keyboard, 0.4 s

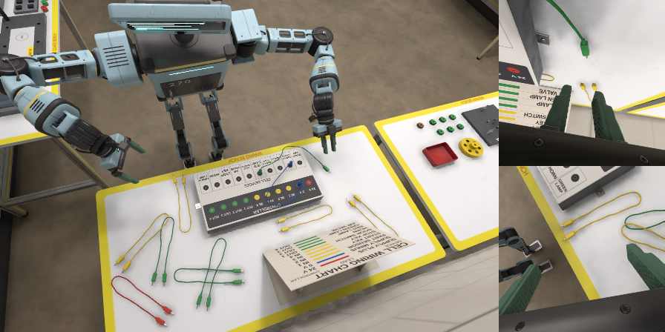R -336 840 430, 47 88 0, 0 0 -100, 110. L 410 944 587, 27 72 -64, 94 -5 34, 28. Base. Camera 1056, 6 88 46, 100 -7 0

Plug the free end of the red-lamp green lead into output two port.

L> a1 f38 s4 k3 q7 j1
